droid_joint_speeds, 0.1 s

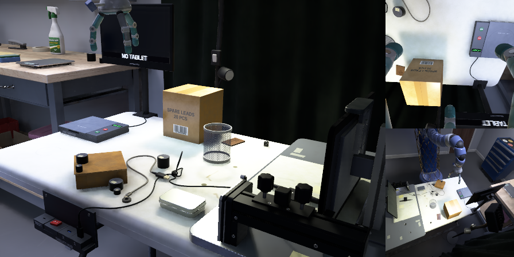R joints -28 29 8 8 0 -38 -52, 934 33 299, 9 0 -100, 45 89 4, 130, tips 0 -75 147, 63 36 147, -63 36 147. Torso joints 580. Camera 173 -734 392, 79 53 -31, 56 -83 2

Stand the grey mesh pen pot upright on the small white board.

[-0.71, 0.16, 0.59, -0.27, -0.15, 0.25, 0.07, 0.05, 0.000, 0.000, 0.000, 0.000, 0.000, 0.000, 0.000, 0.000, 0.000, -0.016]
